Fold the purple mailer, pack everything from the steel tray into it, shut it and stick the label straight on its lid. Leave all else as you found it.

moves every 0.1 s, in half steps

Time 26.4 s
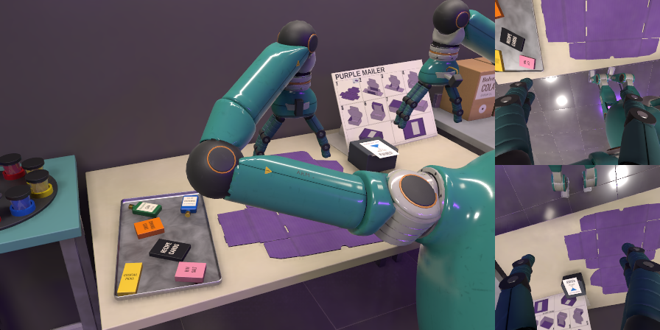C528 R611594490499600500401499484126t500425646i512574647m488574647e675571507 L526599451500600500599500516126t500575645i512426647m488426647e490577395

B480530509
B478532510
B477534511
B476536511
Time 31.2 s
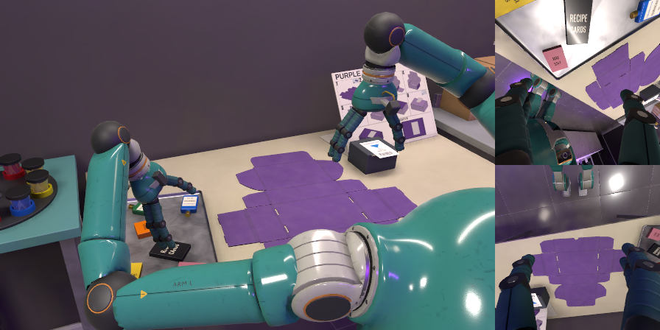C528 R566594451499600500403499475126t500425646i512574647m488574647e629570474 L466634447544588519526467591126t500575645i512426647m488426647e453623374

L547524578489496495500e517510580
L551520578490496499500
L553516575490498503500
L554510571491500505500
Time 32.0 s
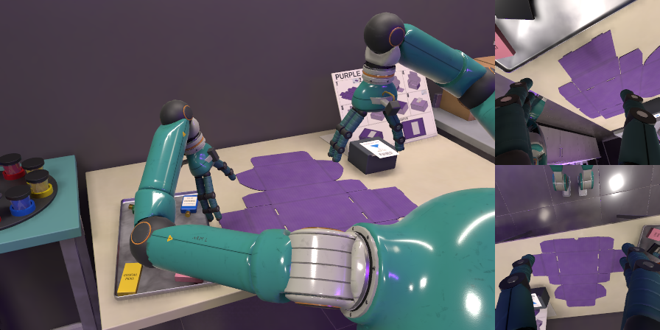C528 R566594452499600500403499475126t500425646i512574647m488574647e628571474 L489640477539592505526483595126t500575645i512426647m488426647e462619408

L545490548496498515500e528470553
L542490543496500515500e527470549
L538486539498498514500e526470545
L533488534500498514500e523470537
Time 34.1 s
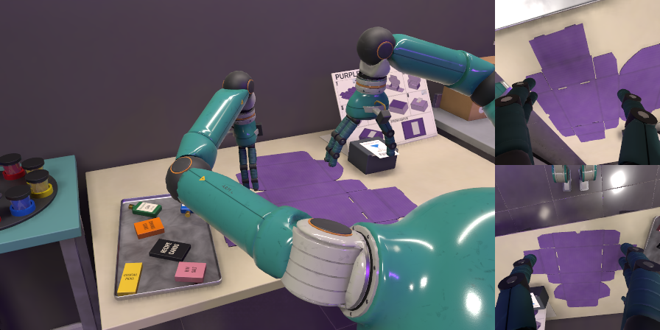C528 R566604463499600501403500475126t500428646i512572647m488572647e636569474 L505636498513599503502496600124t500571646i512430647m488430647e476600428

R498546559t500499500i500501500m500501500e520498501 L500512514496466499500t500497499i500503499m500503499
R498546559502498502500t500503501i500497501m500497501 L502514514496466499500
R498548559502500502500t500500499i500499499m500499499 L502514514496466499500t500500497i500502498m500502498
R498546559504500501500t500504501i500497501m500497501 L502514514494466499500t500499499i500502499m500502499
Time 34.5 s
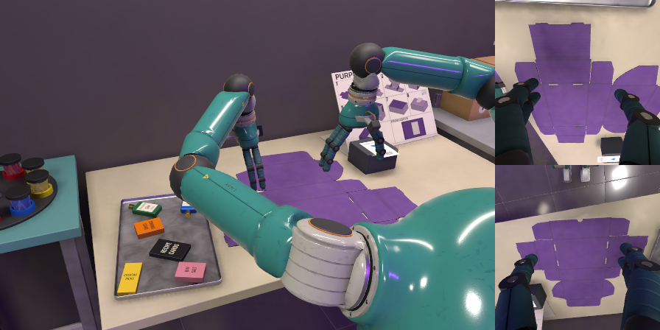C528 R565614476499600503403499474124t500429647i512571648m488571648e639572476 L506639501514599504476500597114t500566646i512435647m488435647e478601430

R498546559t500499499i500500499m500500499 L500512514494466499500t500497500i500504500m500504500
R498548559t500503501i500498501m500498501 L500512514496466499500t500497500i500504500m500504500
R498546559504500501500t500499499i500499499m500499499 L500514514496466499500t500497500i500504500m500504500
R498546557t500503501i500498501m500498501 L500516514496466499500t500497500i500504500m500504500
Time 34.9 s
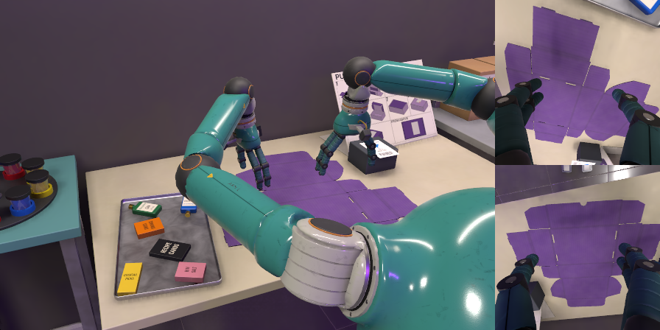C528 R565624489498600505403500474121t500431647i512569648m488569648e639578477 L506641504514599503452504588105t500562646i512440647m488440647e480601432

R498548557504500501500t500499499i500500499m500500499e497522505 L502516514496466499500t500494500i500504500m500504500
R498546559t500503500i500499500m500499500e494518503 L502516514495466497500i500504500m500504500
R498546559504498501500t500499499i500500499m500500499 L500516514494466497500t500494500i500504500m500504500
R498546559t500503500i500498500m500498500 L500518514494466499500t500494500i500504500m500504500
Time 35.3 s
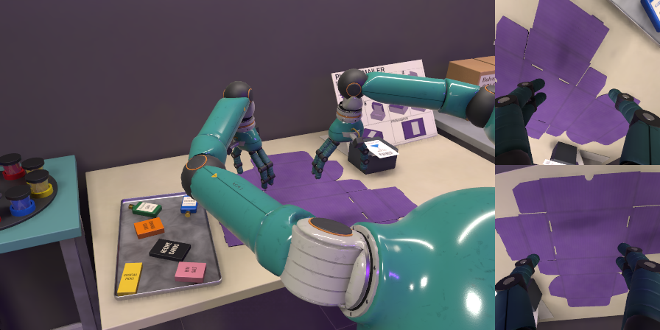C528 R564634502498600507403500474118t500432646i512568647m488568647e637583478 L506645507515599503432508572095t500556646i512444647m488444647e483602434

R498546559t500499499i500500499m500500499 L502518514496466499500i500504500m500504500
R496546559504500501500t500503500i500499500m500499500 L502518514495466497500t500494500i500504500m500504500
R498546557t500499500i500501500m500501500 L500518514495466497500t500496500i500504500m500504500
R498546557t500499500i500500499m500500499 L502518514494466497500t500494500i500505500m500505500
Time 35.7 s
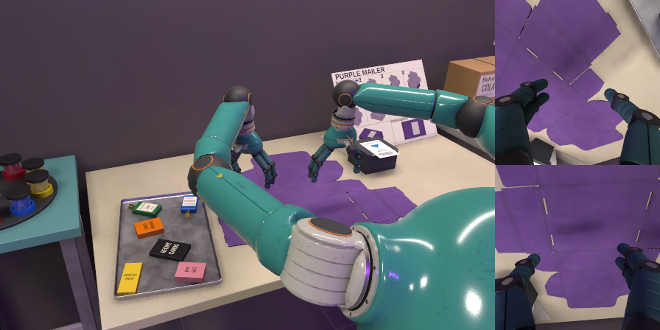C528 R564644515497600509404500474116t500434646i512567647m488567647e633589478 L506649510516599503416512552084t500549646i512449647m488449647e486604436

R498546559504500499500t500499500i500501500m500501500 L500520514494466497500t500497500i500505500m500505500
R498548559504500501500t500504501i500497501m500497501 L500520514495466497500t500495497i500505500m500505500
R498546555504500501500t500500499i500499500m500499500 L500520514496466499500t500497498i500505499m500505499
R498544541 L500522514496466499500t500495493i500505497m500505497
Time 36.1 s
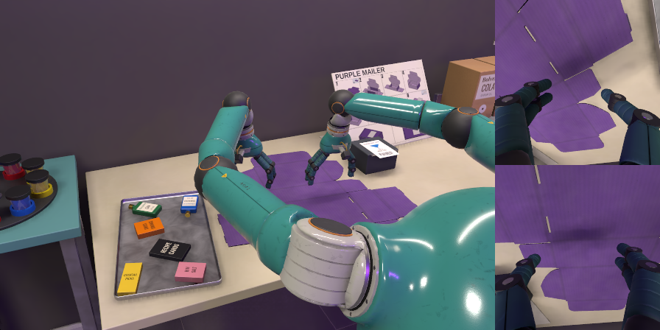C528 R564654527497599510404500474114t500434646i512566647m488566647e626596477 L506653513517598503405516528072t500544644i512455647m488455647e489605438

R498542527t500498499 L502522514495466497500t500497496i500505495m500505495
R500538512 L502522514493466495500t500495492i500505493m500505493
R501534504 L502520514494466497500t500496494i500504493m500504493
R500532500 L502520514495466497500i500504493m500504493
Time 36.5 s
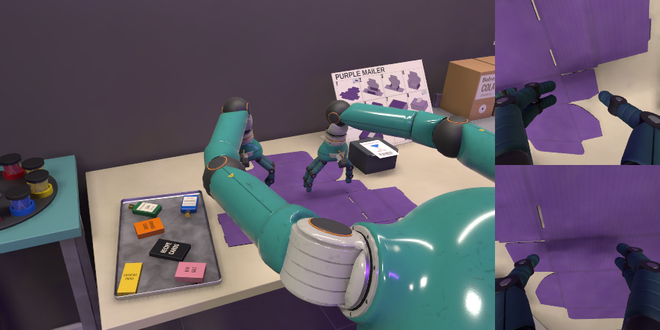C528 R563663531497599511404500474116t500432645i512566647m488566647e622601476 L506658516519598504402519502059t500538636i512462639m488462639e493606440

R500532498502500500500 L500522514495466497500t500498497i500505493m500504493
R500532500 L500522514494466497500i500505494m500505494
R500530500e498508498 L502518514495470497500t500499499i500504496m500504496
R500526500 L501512508498482498500t500498498
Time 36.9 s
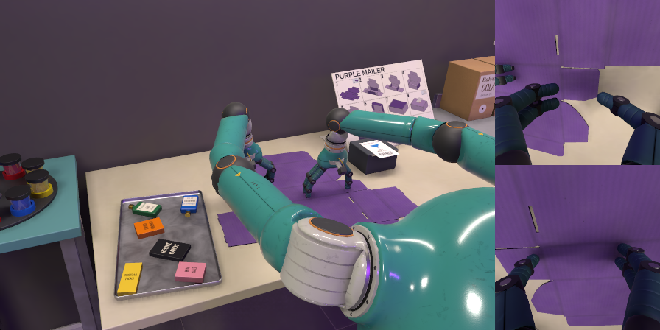C528 R563667531495599512404499473117t500432645i512567646m488566647e623603476 L507662519521598505405521478051t500536633i512468632m488468632e497607442

L497508505t500497497i500501499m500501499
Lt500497499
Rt500501501 L501502504500500500500t500496500i500504498m500505498
Lt500500501i500501500m500501500
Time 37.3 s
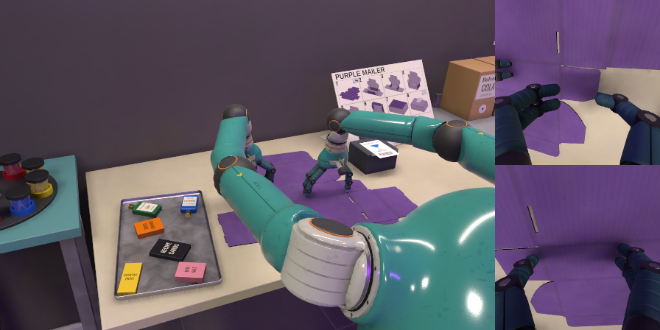C528 R563667531495599511404498473117t500432645i512566646m488566647e623603476 L507663519520598505406521475046t500532631i512470630m488470630e497607442

Rt500502501i500500502 L498506502t500497499i500503499m500503499
L490526499500500502500t500501499i500500501m500500501
L483548496499500504500t500498499i500502500m500502500
Rt500502501 L486552498t500500499i500499501m500499501
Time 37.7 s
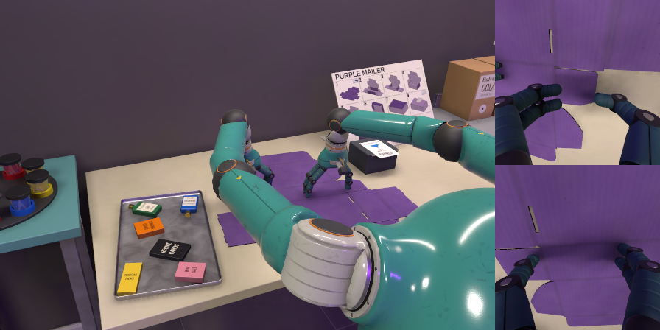C528 R563667531495599511404498473117t500432645i512566647m488566647e623603476 L505668518519598505405520475043t500531630i512472630m488472630e497610441

Ri500499501 L496542503
L505522505i500498500m500498500
L509508505
L513504506
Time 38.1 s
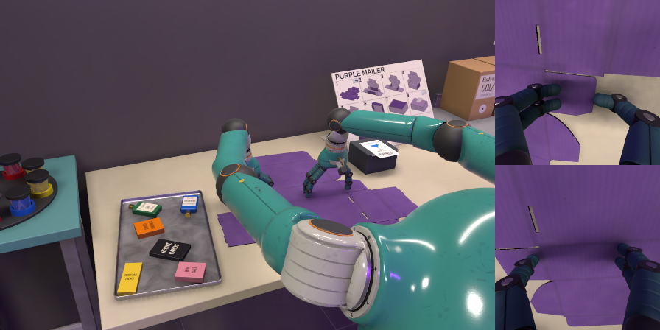C528 R563667531495599511404498473117t500432646i512566647m488566647e623603476 L505673518518598505405519475044t500531629i512470631m488470631e498612442

Rt500503501 L515502506
L513498506
Ri500499500 L511492505
L509490505t500496499
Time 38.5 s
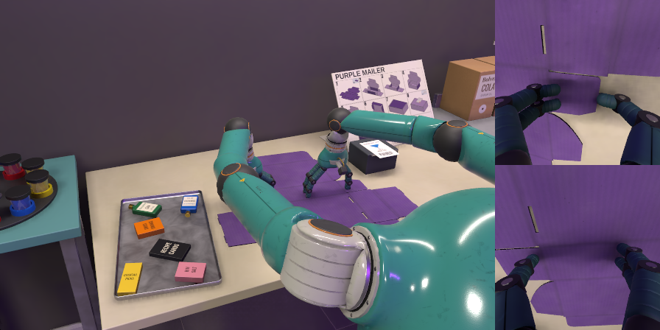C528 R563667531495599511404498473117t500432646i512566647m488566647e623603476 L506672519518598505405518474049t500535630i512470630m488470631e499612442

L507488505t500494499
Ri500500501 L507488505
Rt500504501i500500501 L509486505t500492498
L511486505
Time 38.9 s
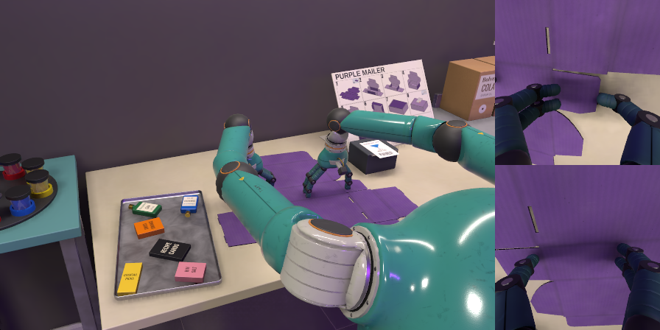C528 R563667531495599511404498473117t500432646i512566646m488566647e623603476 L506670519518598505405519474048t500535631i512470630m488470631e498610442

Rt500504500 L511484505t500491497
L513482506
L517478506t500491497
Rt500504501 L521476507t500491498
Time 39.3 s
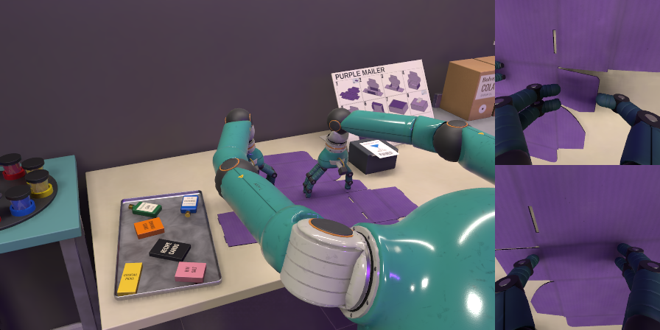C528 R563667531495599511404498473117t500432645i512567646m488566647e623603476 L507666519518598505405518474046t500533629i512470630m488470631e498608442

L527474508t500491498
Ri500499501 L536472511
L534476511t500494499i500499500m500499500
Rt500505502 L504490501t500496501
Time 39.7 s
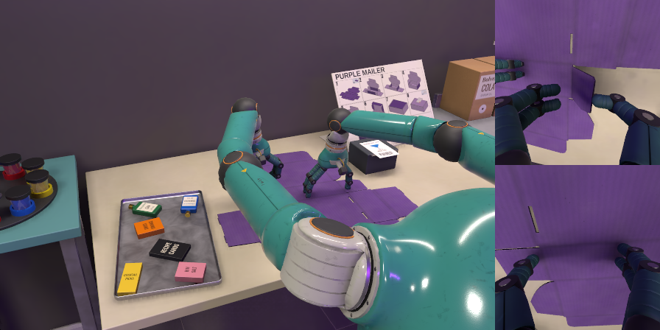C528 R563667531495599511404498473117t500432645i512567646m488566647e623603476 L512659520518598505405519474040t500527627i512470630m488470631e500605443

Ri500498501 L467510493t500499502
L450540491t500503502
L457560494t500505501
L475546497t500506501
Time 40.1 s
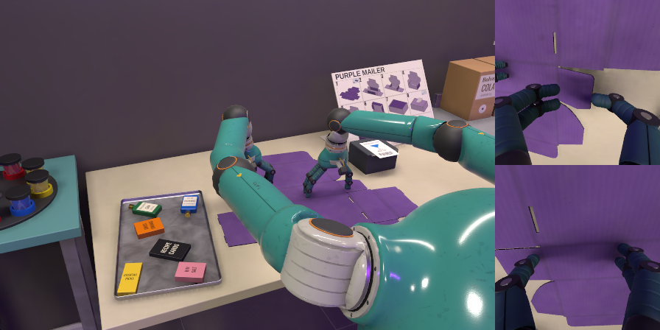C528 R563667531495599512404499473117t500433645i512567646m488566647e623603476 L505666518519598505405519475042t500528629i512469630m488469631e497608441

L490518501
Ri500497501
hold
hold
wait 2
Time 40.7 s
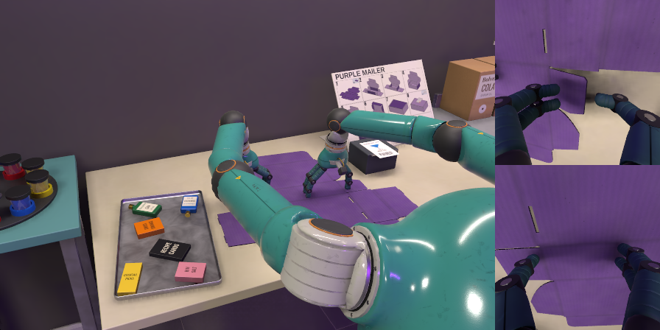C528 R563667531495599512404499473117t500432645i512567646m488566647e623603476 L504667518519598505405519475046t500532630i512469630m488469631e496609441

L499504506
hold
Ri500496502
Rt500505502
hold
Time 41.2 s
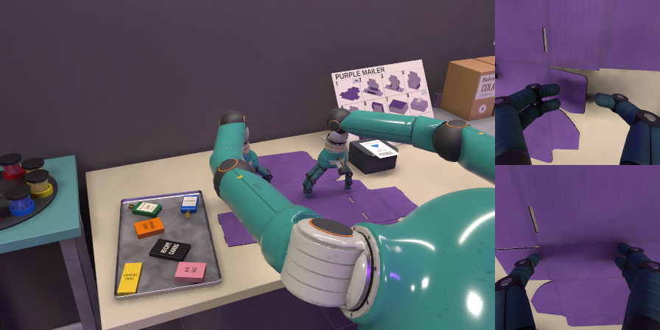C528 R563667531495599512404499473117t500432646i512567646m488566647e623603476 L504668518519598505405519475046t500532630i512469630m488469631e497609442

L502512502500500498500
L505532503499498496500
L509540505
L513524506
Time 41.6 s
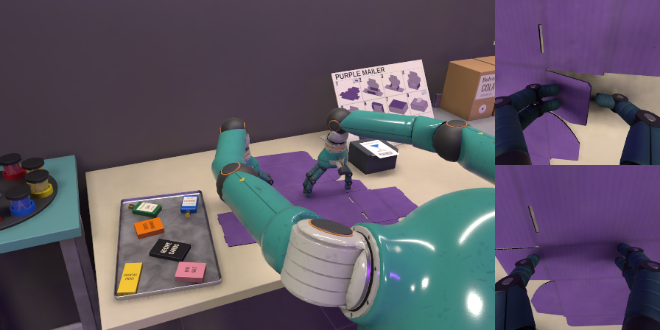C528 R563667531495599512404499473117t500432646i512567646m488566647e623603476 L505673519520598505406521474046t500532629i512469630m488469631e499611442

L518506510502500500500
L528500510
Rt500506501i500496502 L528488510t500499500i500501500m500501500
L521470509
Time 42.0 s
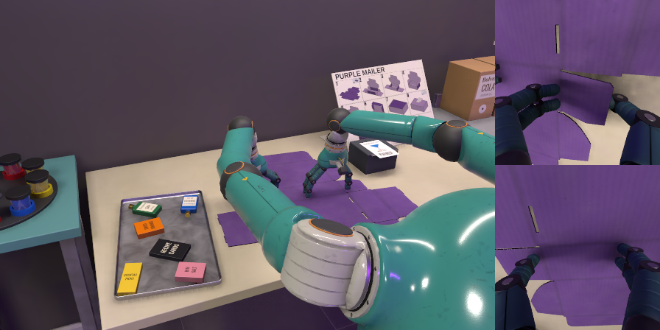C528 R563667531495599512404499473117t500433646i512567646m488566647e623603476 L511671520520598506406521474046t500532630i512469630m488469631e500611443

L515460508t500497500
Rt500505501 L513464506t500494499i500503499m500503499
Ri500495502 L509474505t500491497i500506498m500506498
L505488503500500498500t500487494i500510496m500510496
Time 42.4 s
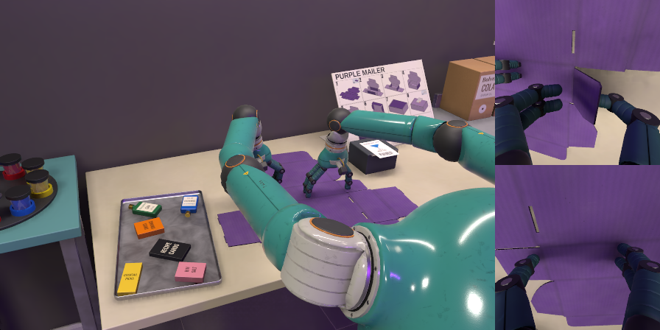C528 R563667531495599511404498473117t500433646i512567647m488566647e623603476 L513664521520598506406521474035t500525628i512474629m488474629e501608443

L501496506501500494500t500489495i500509497m500509497
L495502507506498487500t500490496i500508497m500508497
Ri500495502 L493504509511498480500t500497500i500502500m500502500
L489508508511498478500t500497500i500502500m500502500
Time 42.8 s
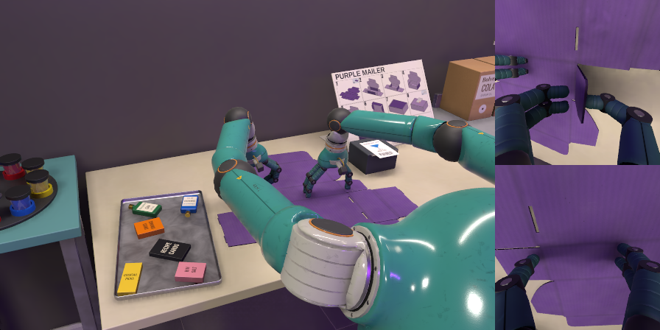C528 R563667531495599511404498473117t500432645i512567647m488566647e623603476 L513663522531594512409533474017t500516625i512481627m488481627e497609442

L491508509511498478500t500501501i500499501m500499501
Rt500506501 L493510509511498478500t500499499i500501500m500501500
L493512509511498480500t500501500i500499501m500499501
Ri500494501 L495514509509498481500t500498499i500501500m500501500
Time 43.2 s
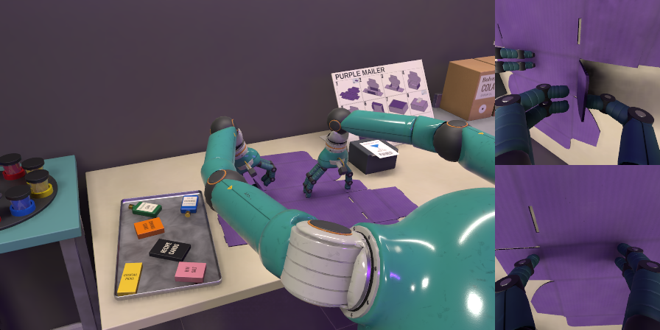C528 R563667531495599511404498473116t500433645i512567647m488566647e623603476 L512665523544587520416548476018t500516625i512481627m488481627e493613438

L497516508509498481500t500501500i500499500m500499500
L497516508510498482500t500498499i500501499m500501499
Ri500494502 L497514506508498487500i500502499m500502499
Lt500489497i500511498m500511498
